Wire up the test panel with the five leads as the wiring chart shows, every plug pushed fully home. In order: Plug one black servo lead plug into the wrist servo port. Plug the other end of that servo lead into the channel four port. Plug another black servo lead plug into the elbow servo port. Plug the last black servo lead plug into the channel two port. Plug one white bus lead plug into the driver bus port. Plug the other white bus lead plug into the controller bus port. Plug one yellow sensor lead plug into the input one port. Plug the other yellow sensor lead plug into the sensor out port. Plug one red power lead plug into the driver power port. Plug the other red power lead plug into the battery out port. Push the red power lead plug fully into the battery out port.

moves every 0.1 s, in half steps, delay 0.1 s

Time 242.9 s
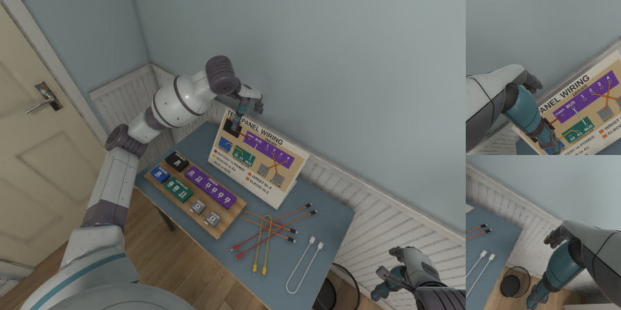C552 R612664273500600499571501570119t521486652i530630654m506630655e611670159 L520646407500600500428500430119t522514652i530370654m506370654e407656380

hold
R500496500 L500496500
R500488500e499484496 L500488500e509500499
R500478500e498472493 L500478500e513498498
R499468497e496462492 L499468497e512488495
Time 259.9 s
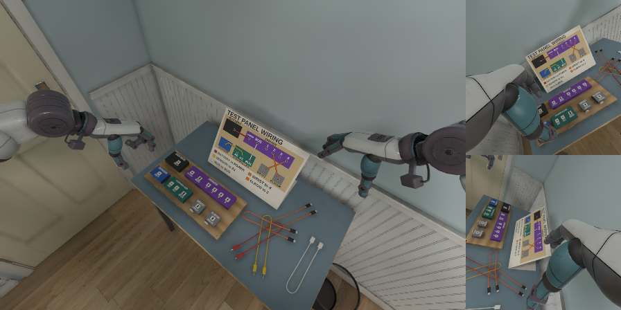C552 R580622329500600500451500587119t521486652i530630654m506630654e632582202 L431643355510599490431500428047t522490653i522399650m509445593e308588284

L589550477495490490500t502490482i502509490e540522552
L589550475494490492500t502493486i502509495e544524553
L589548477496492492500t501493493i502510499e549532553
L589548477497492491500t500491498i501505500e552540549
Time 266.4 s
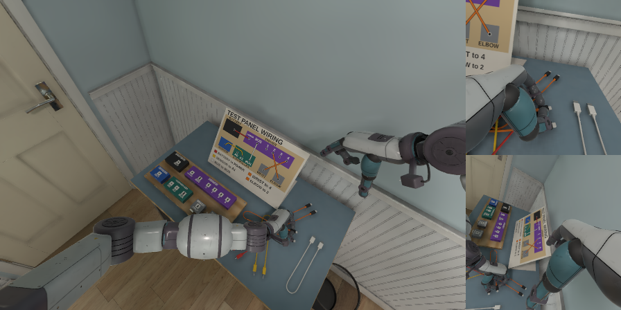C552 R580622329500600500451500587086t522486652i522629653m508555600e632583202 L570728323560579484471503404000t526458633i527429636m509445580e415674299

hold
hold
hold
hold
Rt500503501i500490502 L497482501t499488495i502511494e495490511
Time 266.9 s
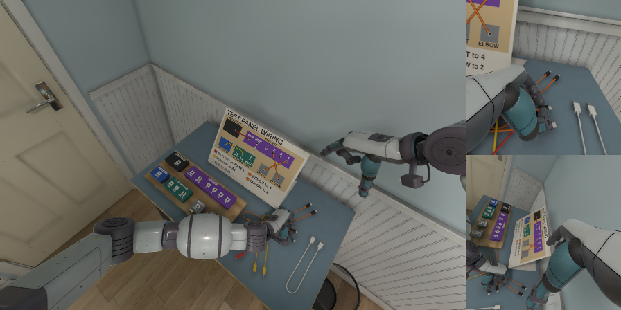C552 R580622329500600500451500587085t522486652i522629653m509554593e632583202 L570728323560579484471503404001t526458633i527429636m509444579e415674299

Rt500506501i500487502 L493456502t500483491i503516490m500500501e490482520
Rt500509501i500486501 L486426506t502481490i504518489e481474528
Rt500510500i500488500 L477412507t502484492i502516491m500500499e473468534
Rt500510500i500489500 L466404508t502488494i499512493e465462537
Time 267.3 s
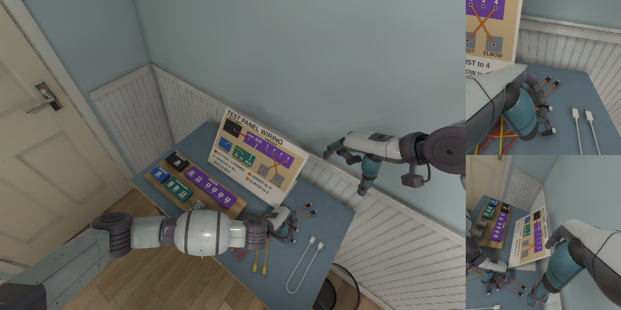C552 R580622329500600500451500587073t522492653i522616655m509554593e632583202 L568719324560579485472503404000t524457633i531430636m509444579e413671302

Rt500510500i500489497 L459406512t504485493i502514492m500500499e459460538
Rt499511500i500490491 L452410514t505483492i503516491e453458536
Rt500510499i502490486 L447412515t505481490i503517489e451456535
Rt500510495i502491484 L445412516t505480489i503519488e448454532
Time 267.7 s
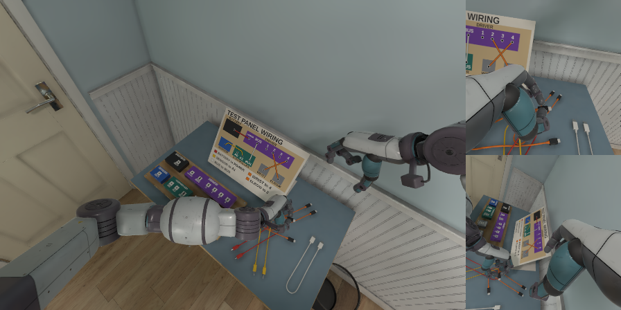C552 R580622329500600500451500587052t522505653i522601651m509554593e632583202 L560699326560579485472504404000t523458634i528430636m509444578e404663310

Rt502511487i503491489 L443414516e447452530
Rt503512482i502491495 L443414516498502499500e445448529
Rt502509485i501497499 L445414515497504497500e444448527
Rt500508492i500496500 L452410514497508497500e446446525
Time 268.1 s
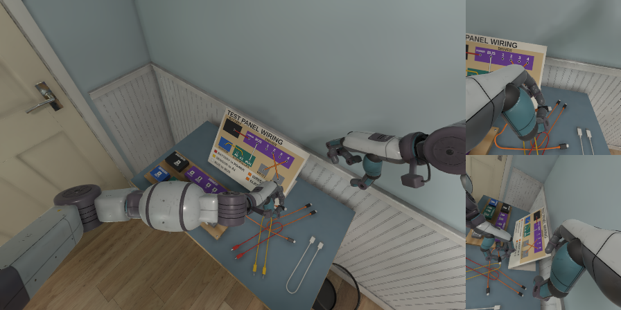C552 R580622329500600500451500587031t524520641i525589635m509554593e632583202 L548679330561578485472504404000t523458634i528430636m509444578e392653316

Rt500508497 L458404514495510494500e451442525
Rt500502502i501495499m500500499 L467402511496512492500e457440524
R498502499t500496500i500499500m500501500 L477400507496512492500e466440523
R489512503501494498500t500498499 L484398505494510492500t506481489i503517489e476442522
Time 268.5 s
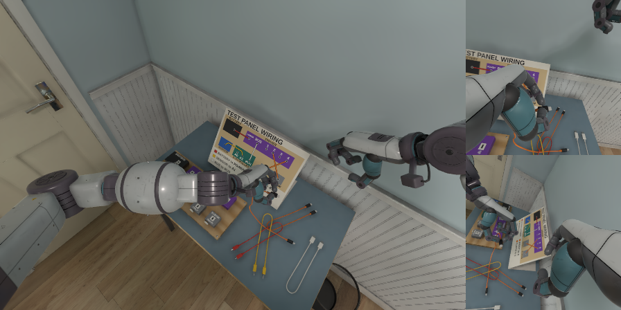C552 R580622329500600500451500587020t524529634i525585635m509554593e632583202 L539659333563575480466503406000t523458634i528430636m509444578e382641321

R478524504502488494500t500503499m500500501 L491396503494510492500t506480489e483442522
R467534505505478491500 L492398504496510492500t506479488i503518488e489444522
R463534505508470488500t500504500 L494396505496510492500e494442521
R461536505508468488500t500505498i501494498m500500498 L497398501494512492500t506481489i503517489e496444520
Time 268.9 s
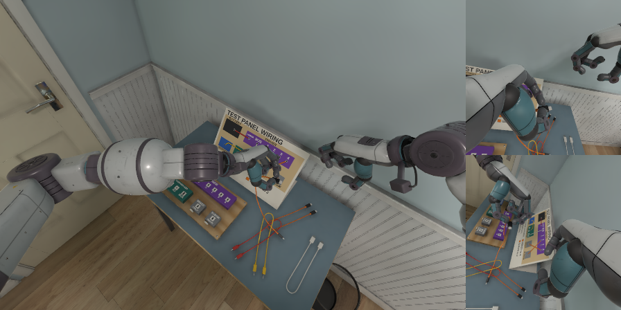C552 R575626330504600502443500582020t524529634i525585635m509554593e632583204 L536636333565571473459502409000t523458634i528430636m509444578e378629326

R461536505508466488500t500501500i500500501m500500499 L499398502494512492500t505485492i501513492m500500499e500446519
R461538505510466488500i500501500 L499396502494510494500t504489494i501509495m500499499e503448518
R461538505512466489500t500499501m500500501 L499398502494510494500e505448516
R463536503511466491500i500501500 L499398502496510492500m500500501e504450514
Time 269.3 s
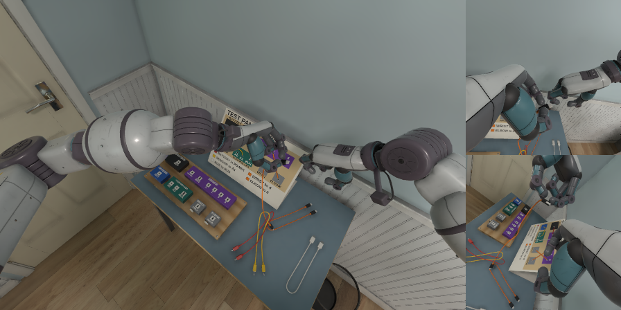C552 R567634331512599511424502565017t524532633i526583635m509554592e632585210 L536613333567566465453501412001t527458634i527430636m509444577e378617330

R463534503511468493500 L497406503496510492500t501489495e503456511
R476520503508480496500 L496440501
L497480501
R501500498500500500500
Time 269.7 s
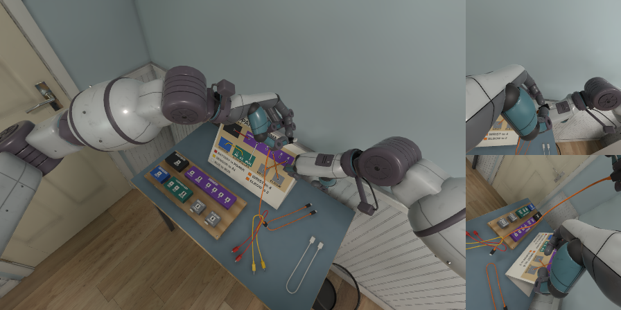C552 R560641332514597521412502547017t524532633i526584635m509554593e631586213 L535594333567562459447501415001t527458634i527430636m509444578e378607333

hold
hold
hold
L500500500
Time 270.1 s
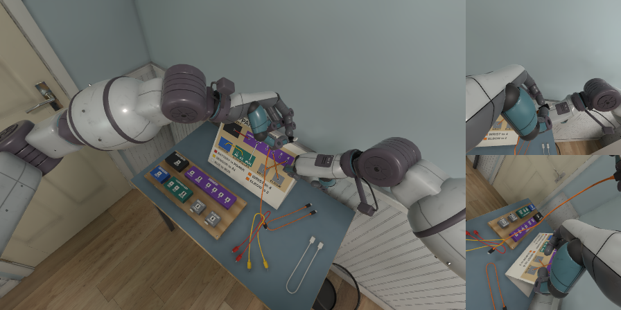C552 R560641332514597522412502547017t524532633i526584635m509554593e631586213 L535594333567561459447501415001t527458634i527430636m509444578e378608333

hold
hold
hold
hold
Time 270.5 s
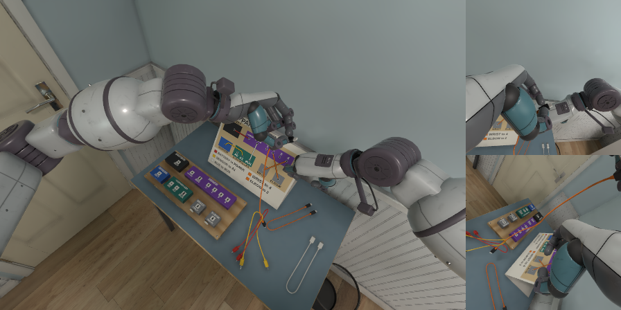C552 R560641332514597521412502547017t524532633i526584635m509554593e631586213 L535594333567561459447501415001t527458634i527430636m509444578e378608333

hold
hold
hold
hold
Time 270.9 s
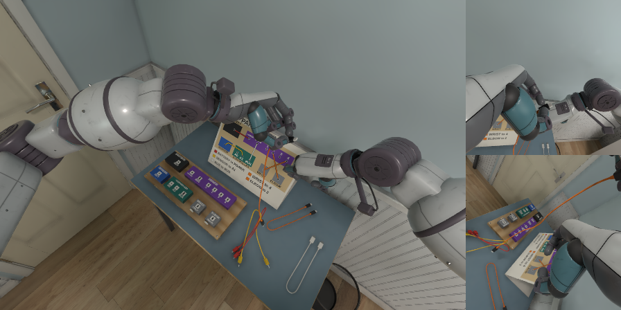C552 R560641332514597521412502547017t524532633i526584635m509554593e631586213 L535594333567561459447501415001t527458634i527430636m509444578e378608333

hold
hold
hold
hold
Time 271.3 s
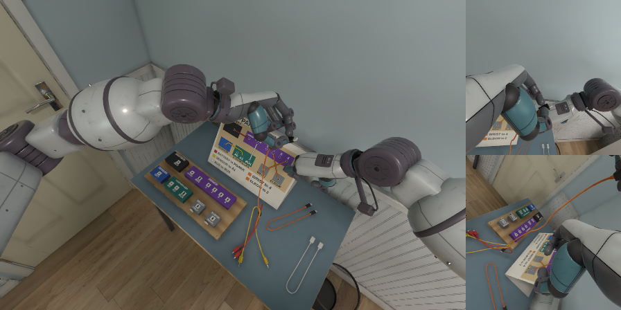C552 R560641332514597521412502547017t524532633i526584635m509554593e631586213 L535594333567561459447501415001t527458634i527430636m509444578e378608333

hold
hold
hold
hold
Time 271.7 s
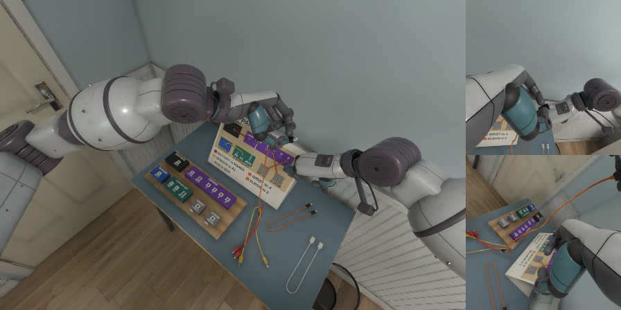C552 R560641332514597521412502547017t524532633i526584635m509554593e631586213 L535594333567561459447501415001t527458634i527430636m509444578e378608333

hold
hold
Lt500489494
L499502502500498500500
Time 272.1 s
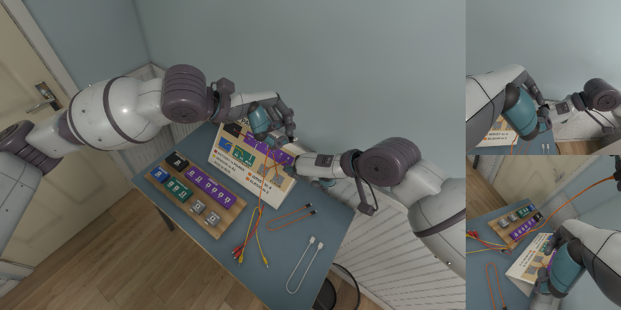C552 R560641332514597521412502547017t524532633i526584635m509554593e631586213 L535594333567561459447501415001t527458634i527430636m509444578e378608333

L503506505500492500500
L504508508500484500500
L503506505500476500500
L502504501500470500500
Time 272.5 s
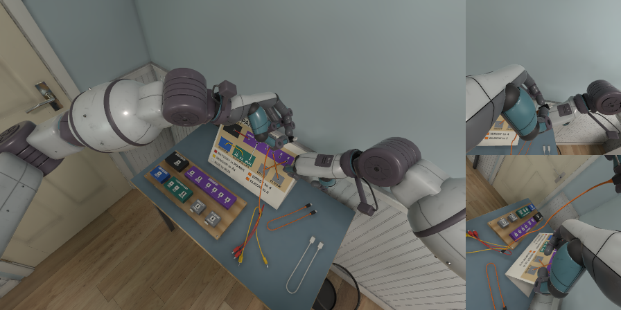C552 R560641332514597521412502547017t524532633i526584635m509554593e631586213 L536595335570561463453501412001t527458634i527430636m509444578e379608333

L502502501500466500500t500487493i502510494
L502502501500464500500t501485492i503512493
L502504501500464500500t501483491i503514492e531494508
L502504501500464500500t502482490i503516491
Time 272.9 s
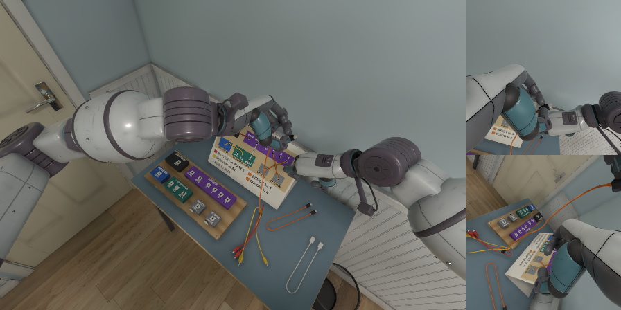C552 R560641332514597521412502547017t524532633i526584635m509554593e631586213 L536596336577561480475500403001t526458634i528430636m509444578e383610333

L502500501501464503500t502480489i502518489
L504504501501464503500t503479488
L504504501501466503500
L504504501499466502500i504519488e556488509
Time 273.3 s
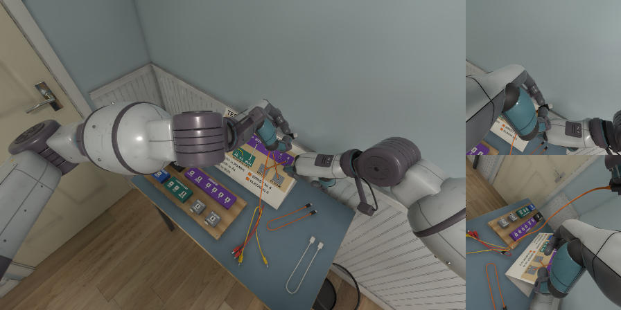C552 R560641332514597521412502547017t524532633i526584635m509554593e631586213 L537597337579561501502500400000t525458634i527430637m509444578e392609335

L504502501500464500500
L502502501502464501500
L504504501501464503500e567484506
L504504501499464502500
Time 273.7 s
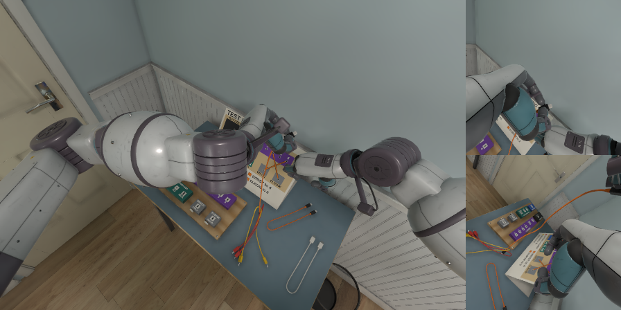C552 R560641332514597521412502547017t524532633i526584635m509554593e631586213 L537597338577561522527500404000t525458634i527430637m509444578e404608336

L504504501499464502500
L504504501499466502500e565480499
L504502499499470502500e549450503
L504500501501476503500e527406508
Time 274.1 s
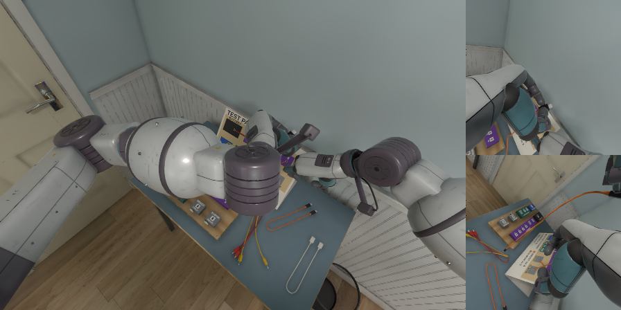C552 R560641332514597521412502547017t524532633i526584635m509554593e631586213 L537598340568561540551500414000t525458634i527430637m509444578e417605337

L503504505501484503500e512414508
L502506507499492502500e508452502
L503506505497496501500t503481489i504517489e504484501
Lt502483491i503515491e502494501
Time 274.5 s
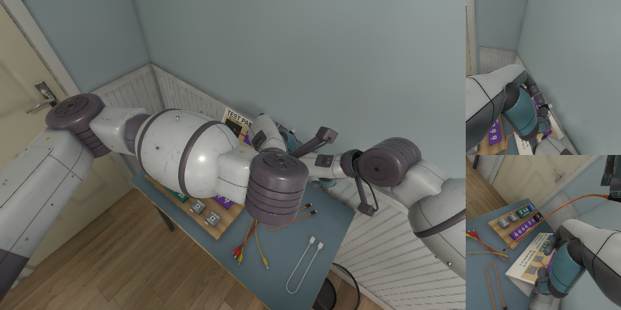C552 R560641332514597521412502547017t524532633i526584635m509554593e631586213 L538599341562561549561501421000t525458634i527430637m509444578e421590338

L500500500t502487493i502511493m500500499
Lt502490495i502509495
hold
R500500500 Lm500500501
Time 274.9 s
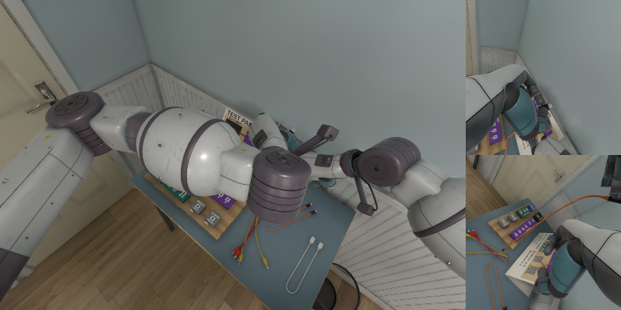C552 R560641332514597521412502547017t524532633i526584635m509554593e631586213 L538599341562561549562501421001t526458634i527430637m509444578e421589338

hold
hold
hold
hold
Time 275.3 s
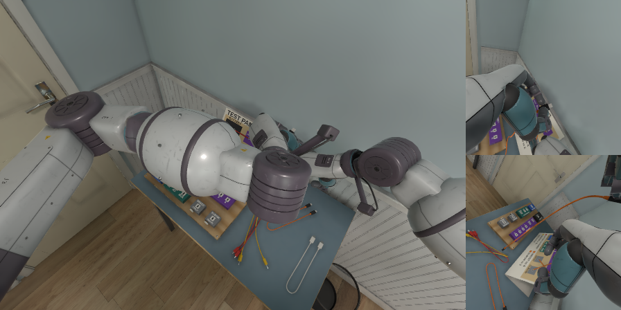C552 R560641332514597521412502547017t524532633i526584635m509554593e631586213 L538599341562561549562501421001t526458634i527430637m509444578e422589338

hold
hold
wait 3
L500498500
L500488500500506500500
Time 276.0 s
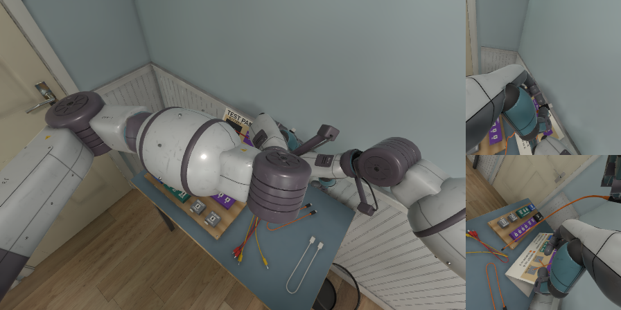C552 R560641332514597521412502547017t524532633i526584635m509554593e631586213 L538599341562561549562501421001t526458634i527430637m509444578e422589338

L499476502500512500500
L495470503501520498500
L495470503501528498500e442490505
L492470504501534498500t501488494i502511494e430492503
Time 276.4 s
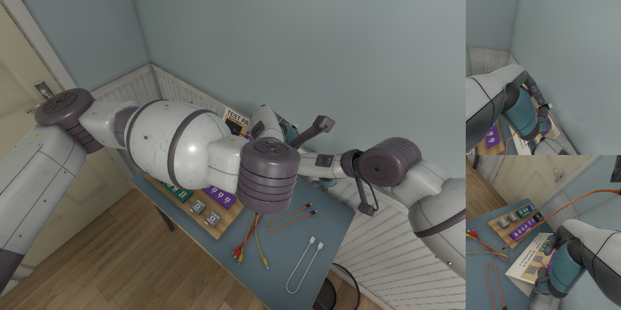C552 R560641332514597521412502547017t524532633i526584635m509554593e631586213 L538594341567561542552501415001t526458634i527430637m509444578e417588338

L492468504501536496500t501486492i502513492e425496500
L491468503501536496500t501484491i502514491e421502497
L488468505501536496500t502482490i504516490e420506494
L484472505499536496500t502480489i504518489e416510493
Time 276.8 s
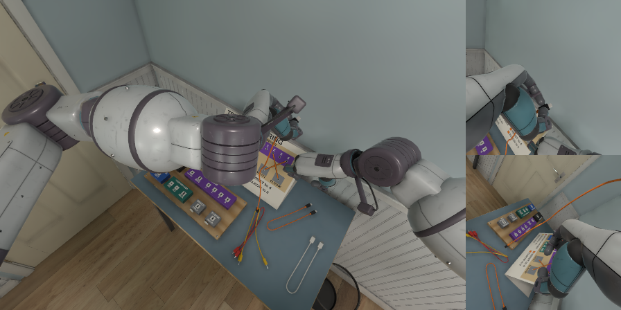C552 R560641332514597522412502547017t524532633i526584635m509554593e631586213 L537587341577560523529501404001t526458634i527430637m509444578e402587338

R497504501500498500500 L477476507499536496500t502479488i504519488e416514489
R482516503506486495500 L472480508499536496500e414516486
R467528505513472493500 L472482510499538496500e415516482
R461538505514466494500 L470488510499538496500e419518479
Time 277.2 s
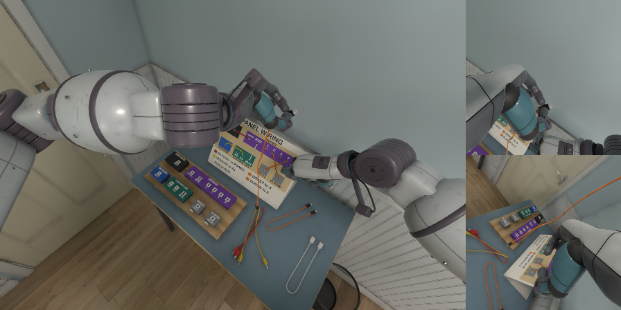C552 R558643333514596526409503541017t524532634i526584635m509554593e631587214 L533582341581558502503500400000t526458634i528430637m509444578e385588336

R463536505514466494500 L468488509499536496500
R463538503514466494500 L467494511497536495500
R463538503514466496500 L467496511497538495500
R461536505516466496500 L467496511499536497500
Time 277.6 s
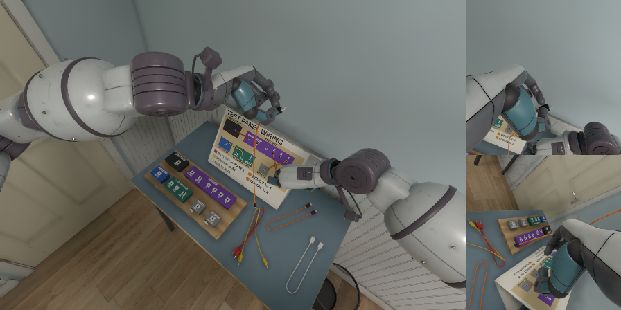C552 R549651334510591539401504516017t524532633i526584635m509554593e630590218 L526580342580556480476500403000t525457634i528430637m509444578e370591332

R463536505515466498500 L467496511499536497500
R463536503515466500500 L468498509497536497500
R463536505515466500500 L469500511497534497500e474514488
R463536505516466501500 L474500509497530497500e485516493
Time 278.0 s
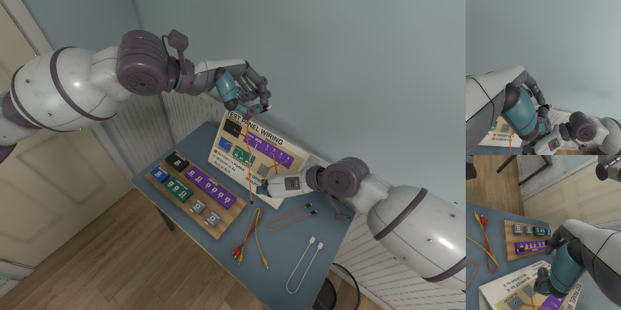C552 R540659336499586551401504490017t524532633i526584635m509554593e629594222 L519580343573555459451499413000t525457634i528430637m509444578e360594328

R463536505516466501500 L479498508497526497500e495520496
R461536505516468503500 L479500506499516497500
R462532507515468505500 L480498504501508498500
R462536507513466504500 L487502502t503483491i502516491
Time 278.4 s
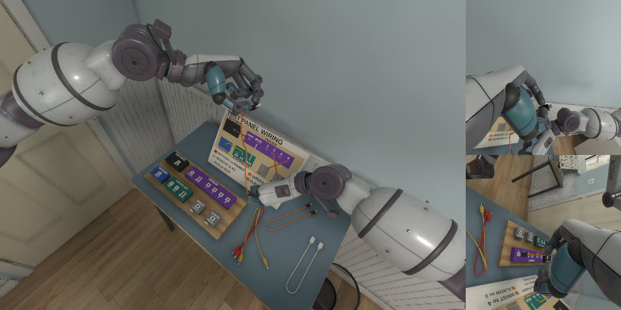C552 R531666337484579559406506466017t524532633i526584635m509554593e628600227 L514579344567553448438500421000t525457634i528430637m509444578e358597327

R462534509515466505500 Lt503487493i502512493m500500498
R462534509515466507500e484532533 Lt501490494i499509494m500500499
R461534511514466509500e483532535 Lt501491495i497510494
R460530513514466509500 Li499510494m500500501
